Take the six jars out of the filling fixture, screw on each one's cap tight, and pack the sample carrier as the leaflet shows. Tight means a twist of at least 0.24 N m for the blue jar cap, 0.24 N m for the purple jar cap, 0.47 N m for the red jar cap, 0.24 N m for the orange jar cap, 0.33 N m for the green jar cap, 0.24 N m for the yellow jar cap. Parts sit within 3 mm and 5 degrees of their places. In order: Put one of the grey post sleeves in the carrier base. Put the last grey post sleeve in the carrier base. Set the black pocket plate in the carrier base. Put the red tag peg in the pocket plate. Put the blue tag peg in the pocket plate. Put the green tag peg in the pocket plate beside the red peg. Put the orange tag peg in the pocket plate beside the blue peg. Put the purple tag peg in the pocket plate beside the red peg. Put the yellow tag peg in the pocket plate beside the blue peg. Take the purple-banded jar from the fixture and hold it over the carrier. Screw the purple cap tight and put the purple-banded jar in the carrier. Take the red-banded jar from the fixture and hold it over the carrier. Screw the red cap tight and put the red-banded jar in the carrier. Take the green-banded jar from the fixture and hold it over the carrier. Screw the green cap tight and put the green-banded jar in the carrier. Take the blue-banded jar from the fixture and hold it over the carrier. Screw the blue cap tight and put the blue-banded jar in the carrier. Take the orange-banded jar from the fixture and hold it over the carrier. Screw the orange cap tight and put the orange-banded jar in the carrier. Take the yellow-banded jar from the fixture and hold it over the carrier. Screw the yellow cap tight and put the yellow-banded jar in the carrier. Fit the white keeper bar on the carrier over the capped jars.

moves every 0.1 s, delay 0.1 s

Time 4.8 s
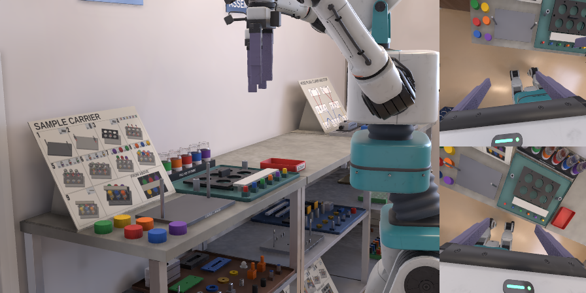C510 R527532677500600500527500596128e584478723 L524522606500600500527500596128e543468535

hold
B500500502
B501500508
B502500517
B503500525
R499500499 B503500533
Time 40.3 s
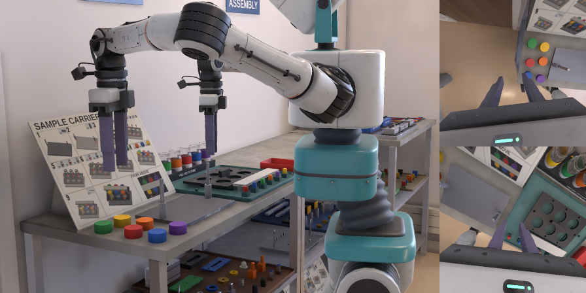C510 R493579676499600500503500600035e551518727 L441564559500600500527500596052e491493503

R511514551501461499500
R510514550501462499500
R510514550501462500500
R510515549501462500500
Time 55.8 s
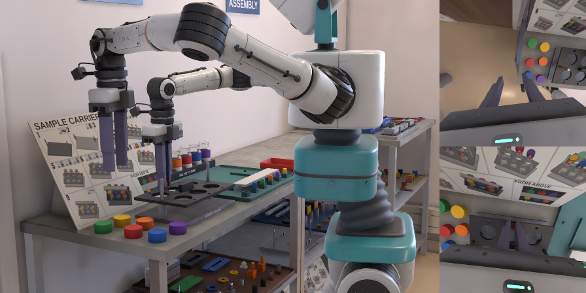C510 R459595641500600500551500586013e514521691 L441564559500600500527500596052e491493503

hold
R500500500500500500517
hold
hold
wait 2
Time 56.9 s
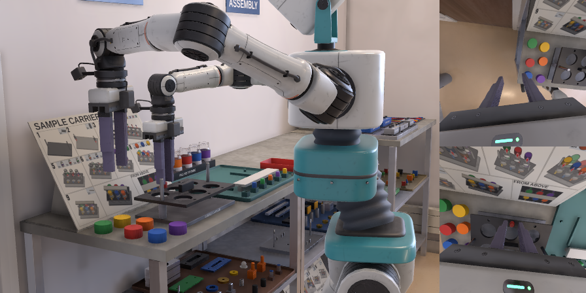C510 R460591641500600500551500586030e515520692 L441564559500600500527500596052e491493503

R537474521e524483533
R541478524
R544484525
R545491525
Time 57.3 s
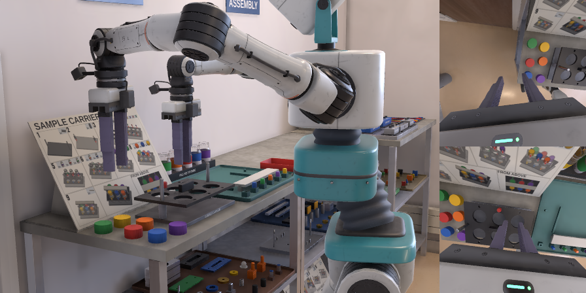C510 R476579651499600500551500586030e528512709 L441564559500600501527499596052e491493503

R546498526
R546504526
R545510526
R544516525
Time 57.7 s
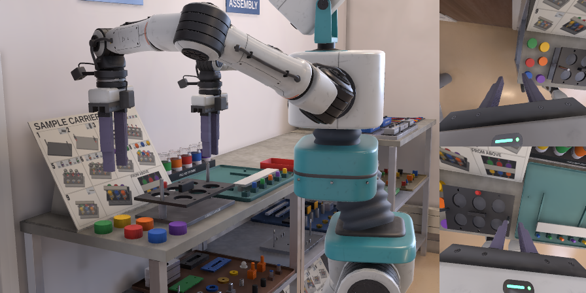C510 R493578660499600500551501586030e540513720 L441564559500600501527499596052e491493503

R543521524e542511522
R542524523e545511520
R540524522e545513516
R537523521e544514512
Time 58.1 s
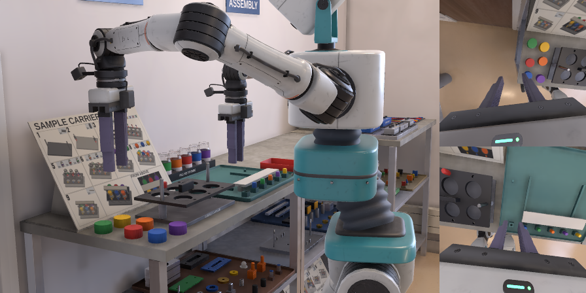C510 R512586671499600500551501586030e559518730 L441564559500600501527499596052e491493503

R527524515e534512508
R514525507e517509504
R504519502e503505501
R501509501
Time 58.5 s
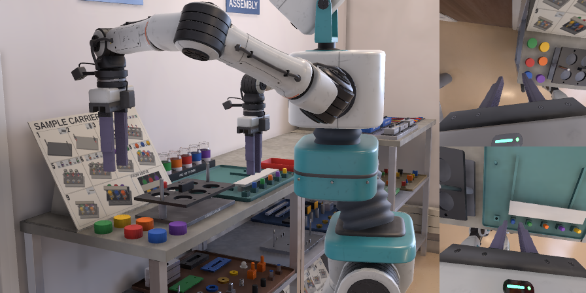C510 R524598677500600500551500586030e574524733 L441564559500600500527500596052e491493503

R500502500500500500500
hold
hold
hold
R499506500
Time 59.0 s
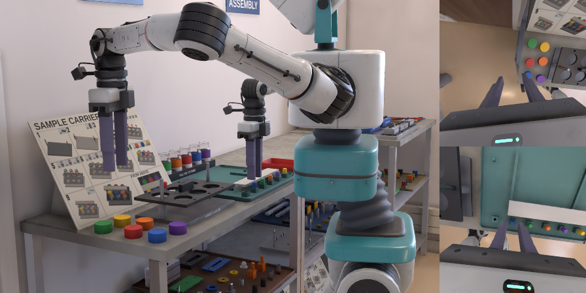C510 R524599677500600500551500586030e574524733 L441564559500600500527500596052e491493503

R499512499
R500515499
R500513500
R500508500
